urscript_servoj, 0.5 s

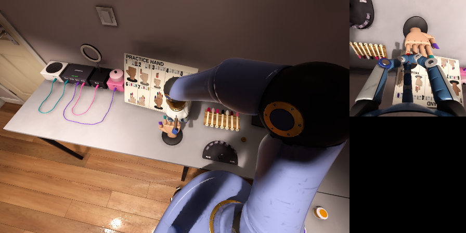R joints -43 22 21 116 -25 38 -6, 299 366 221, 17 6 -98, 4 100 7, 0, tips 0 -6 146, 7 5 145, -7 3 147. Torso joints 596. Base. Head 33 59. Camera -3 188 825, 43 28 -86, 54 -84 0
servoj([-0.7489, 0.3851, 0.3701, 2.0211, -0.4314, 0.6692, -0.1072])
rq_move(255)
set_thumb([0.000, -0.006, 0.146])
set_index([0.007, 0.005, 0.145])
set_middle([-0.007, 0.003, 0.147])
set_torso([0.596])
set_base([0.000, 0.000, 0.0000])
set_head([0.5764, 1.0317])

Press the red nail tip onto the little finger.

servoj([-0.7567, 0.3875, 0.3606, 2.0360, -0.4480, 0.6458, -0.0901])
set_thumb([-0.001, 0.005, 0.140])
set_index([-0.006, 0.000, 0.138])
set_middle([0.010, -0.008, 0.134])
set_base([0.000, 0.000, -0.0003])
